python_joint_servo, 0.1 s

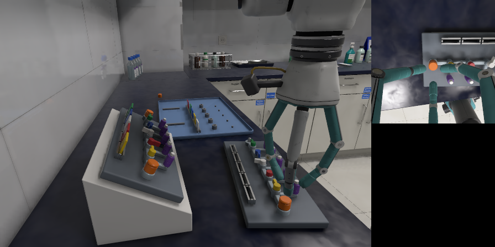R joints 89 23 -104 72 -86 77 18, 588 -37 85, -3 -2 -100, -86 -51 3, 29, tips 0 -21 199, 18 11 199, -18 11 199. Torso joints 441. Base. Camera 888 164 326, -42 -82 -38, -89 46 -2
arm.servo_j([1.548, 0.393, -1.810, 1.248, -1.506, 1.349, 0.309])
arm.gripper.move(0.029)
arm.move_thumb(0.000, -0.021, 0.199)
arm.move_index(0.018, 0.011, 0.199)
arm.move_middle(-0.018, 0.011, 0.199)
torso.move(0.441)
base.move(0.000, 0.000, 0.000)

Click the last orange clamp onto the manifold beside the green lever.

arm.servo_j([1.548, 0.406, -1.810, 1.257, -1.506, 1.345, 0.306])
arm.gripper.move(0.030)
arm.move_middle(-0.018, 0.010, 0.199)
base.move(-0.007, -0.034, 0.043)
